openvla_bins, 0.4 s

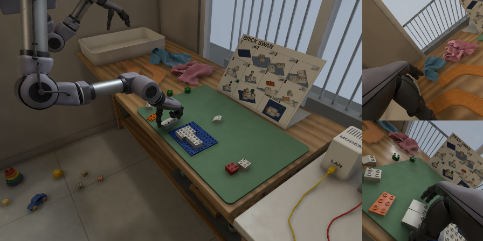R -51 -3 999, 1 80 60, 74 -41 53, 80, tips 15 -1 124, 25 94 125, 5 95 125, -11 40 66, -27 38 60. L -344 -519 1321, 1 80 60, -82 35 -46, 96, tips 15 12 123, 26 -105 124, 5 -106 125, -16 -106 122, -40 -102 103. Base. Camera 631, -1 -80 -60

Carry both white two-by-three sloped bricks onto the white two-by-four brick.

128 133 131 128 128 128 213 128 128 128 128 128 128 128 128 128 128 128 128 128 128 128 128 128 128 128 128 128 255 128 128 128 128 128 128 128 128 128 128 128 128 128 128 128 128 128 128
